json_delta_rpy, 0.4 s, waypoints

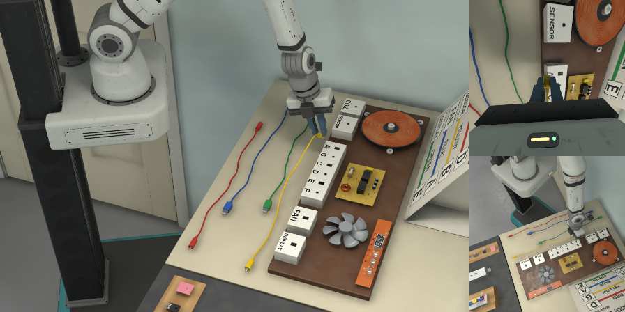R 553 -91 93, 26 -8 -96, 89 -36 27, 13. Base. Camera 227 -1627 1399, 5 75 -66, 99 -10 -4

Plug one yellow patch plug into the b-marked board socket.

{"arm": {"position": {"x": 15.0, "y": -18.4, "z": 20.6}, "rotation": {"roll": -21.8, "pitch": 17.4, "yaw": -7.6}, "grip": 0.00}, "base": {"forward": -0.2, "left": 0.0, "turn_left": 0.0}}
